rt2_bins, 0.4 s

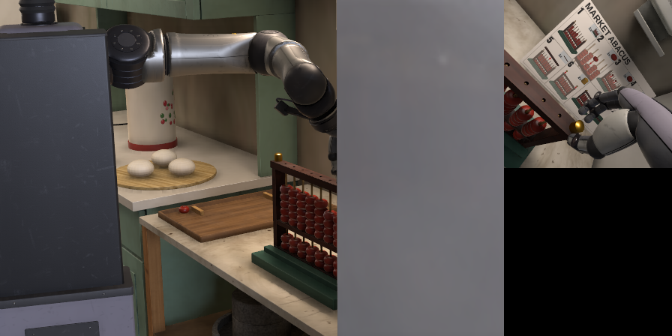R -218 -520 234, 0 0 -100, 27 -96 0, 27, tips 13 20 104, 22 60 105, 6 59 105, -8 34 51. Base. Camera -1583 -54 628, 95 -20 -25, -21 -98 -3

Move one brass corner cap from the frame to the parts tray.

0 128 129 127 128 128 128 172 128 129 128 128 126 128 128 128 128 128 128 130 128 128 128
